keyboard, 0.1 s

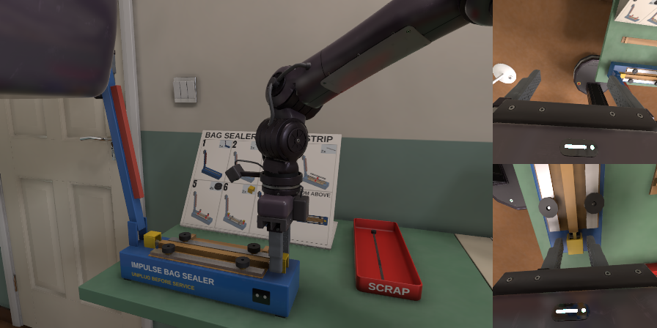R 58 260 500, 0 100 0, 36 0 93, 38. L -387 -60 803, 0 100 0, 94 0 -34, 110. Base. Camera 341, 0 18 98, 100 0 0

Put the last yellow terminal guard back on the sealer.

R> r3
